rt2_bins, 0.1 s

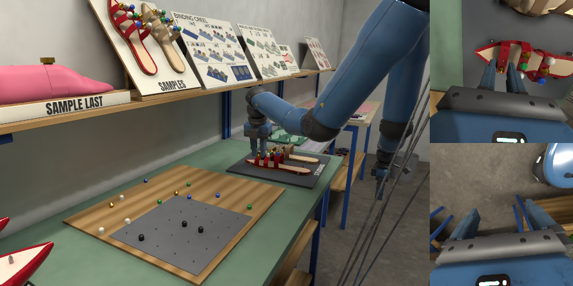R 102 -538 647, 0 0 -100, 0 100 0, 94. L 514 -110 886, 0 -17 -99, -100 -4 1, 25. Base. Camera 82 894 1243, 51 -81 -28, -85 -53 0

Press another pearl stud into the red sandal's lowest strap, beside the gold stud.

0 128 128 128 128 128 128 0 129 131 136 128 128 128 189 128 128 128
